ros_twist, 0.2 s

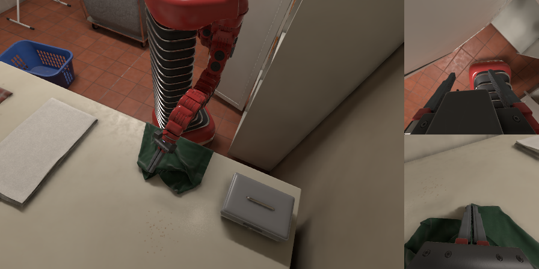R -425 -687 942, -66 -43 -62, -39 90 -20, 3. L 407 169 697, 0 0 -100, 0 -100 0, 80. Camera -451 -1032 1750, 29 45 -84, 92 -38 12

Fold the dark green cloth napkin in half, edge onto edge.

right_twist: {linear: {x: -0.022, y: 0.014, z: 0.053}, angular: {x: -0.35, y: -0.13, z: -0.31}}
right_gripper: {position: 0.003}
left_twist: {linear: {x: 0.000, y: 0.000, z: 0.000}, angular: {x: 0.00, y: 0.00, z: 0.00}}
left_gripper: {position: 0.080}
